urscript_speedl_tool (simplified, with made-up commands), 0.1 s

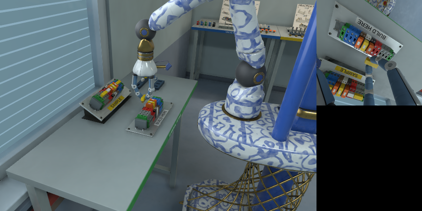R -38 438 855, 0 100 1, -34 1 -94, 81, tips 0 -119 120, 11 5 149, -13 6 149. Base. Camera 551, 2 49 87, 100 -4 0

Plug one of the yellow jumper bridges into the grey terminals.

speedl(in_tool([0.050, 0.087, 0.072, 0.00, 0.00, 0.00]), a=5)
rq_move(136)
set_thumb([0.000, 0.000, 0.000])
set_index([0.000, 0.000, 0.000])
set_middle([0.000, 0.000, 0.000])
set_base([0.000, 0.000, 0.00])
